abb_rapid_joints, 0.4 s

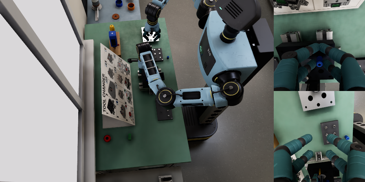R joints 92 82 -98 134 86 -86 -119, 348 -283 1000, 0 0 -100, -99 16 0, 26, tips 19 -21 131, 19 21 131, -19 21 131, -19 -21 131. L joints 70 -1 -84 79 -111 93 -16, 414 -87 931, -1 2 -100, -7 -100 -2, 0, tips 19 5 130, 19 -6 130, -19 -12 130, -19 13 130. Torso joints 759. Base. Camera 482 577 2106, -1 -41 -91, -100 8 -2
T_ROB_R: MoveAbsJ [92.3,82.0,-97.8,134.0,86.2,-85.6,-118.9], vmax, fine, tool0;
T_ROB_R: g_MoveTo 25.8;
T_ROB_R: Set_thumb [18.6,-20.7,131.3];
T_ROB_R: Set_index [18.6,21.3,130.7];
T_ROB_R: Set_middle [-18.6,20.8,131.2];
T_ROB_R: Set_ring [-18.6,-20.7,131.3];
T_ROB_L: MoveAbsJ [69.7,-1.2,-84.4,78.6,-111.0,92.8,-15.5], vmax, fine, tool0;
T_ROB_L: g_MoveTo 0.0;
T_ROB_L: Set_thumb [18.6,5.0,130.1];
T_ROB_L: Set_index [18.6,-6.1,130.2];
T_ROB_L: Set_middle [-18.6,-12.0,130.5];
T_ROB_L: Set_ring [-18.6,12.7,130.4];
Set_torso [758.5];
Set_base [0.0,0.0,0.0];

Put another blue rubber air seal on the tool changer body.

T_ROB_R: g_MoveTo 26.1;
T_ROB_R: Set_thumb [18.6,-20.7,131.5];
T_ROB_R: Set_index [18.6,22.2,130.7];
T_ROB_R: Set_middle [-18.6,20.9,131.2];
T_ROB_R: Set_ring [-18.6,-20.5,131.2];
T_ROB_L: MoveAbsJ [69.4,-1.3,-84.6,78.3,-111.2,92.4,-15.6], vmax, fine, tool0;
T_ROB_L: Set_thumb [18.6,-2.7,126.5];
T_ROB_L: Set_index [18.6,6.3,123.7];
T_ROB_L: Set_middle [-18.6,2.1,124.3];
T_ROB_L: Set_ring [-18.6,-0.9,124.7];
Set_base [0.0,-0.1,0.0];
